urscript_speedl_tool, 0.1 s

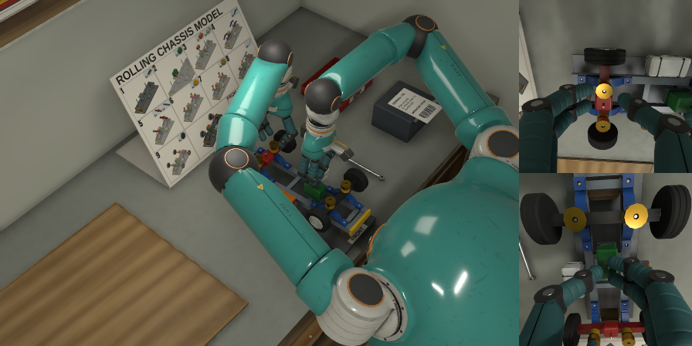R 113 1196 1073, 0 100 0, -62 0 -78, 5, tips 0 -11 145, 12 10 147, -12 10 147. L 21 1180 1180, 0 100 0, 77 0 -63, 29, tips 0 23 145, 12 -22 146, -12 -24 147. Base. Camera 1315, -1 74 67, 100 1 0

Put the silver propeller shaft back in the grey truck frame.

speedl(in_tool([0.000, 0.000, 0.000, 0.00, 0.00, 0.00]), a=5) # right
rq_move(246) # right
set_thumb([0.000, 0.000, 0.000]) # right
set_index([0.000, 0.000, 0.000]) # right
set_middle([0.000, 0.000, 0.000]) # right
speedl(in_tool([0.001, 0.003, 0.003, 0.00, 0.00, 0.00]), a=5) # left
rq_move(196) # left
set_thumb([0.000, 0.012, 0.004]) # left
set_index([0.000, 0.000, 0.000]) # left
set_middle([0.000, 0.000, 0.000]) # left
set_base([0.000, 0.000, 0.00])
